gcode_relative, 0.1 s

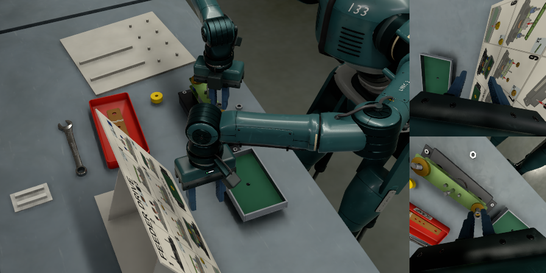R 402 -59 131, -1 0 -100, -74 67 1, 16. L 578 222 158, 0 -1 -100, 100 -8 0, 50. Base. Camera 933 973 1128, -31 -65 -69, -90 44 -2

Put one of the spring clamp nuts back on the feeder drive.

T1 G91 G1 X0.0 Y0.0 Z-4.1 A0.0 B0.0 C0.0 S0.0
